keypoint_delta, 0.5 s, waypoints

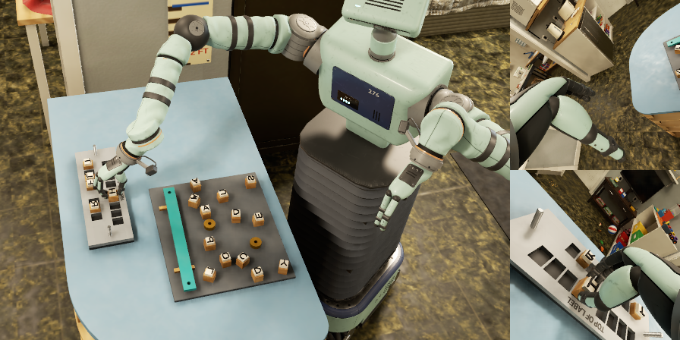R -274 1263 1106, 1 100 0, -96 0 -29, 20, tips 14 22 104, 19 55 106, 4 55 105. L 352 972 842, 0 100 0, 63 0 78, 81, tips 13 10 103, 18 -89 104, 3 -90 105. Base. Camera 1308, 5 72 69, 100 -8 0

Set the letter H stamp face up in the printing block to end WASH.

R500502500486500495513500504t501520493i499486496m500494497 L500500500 B500500500
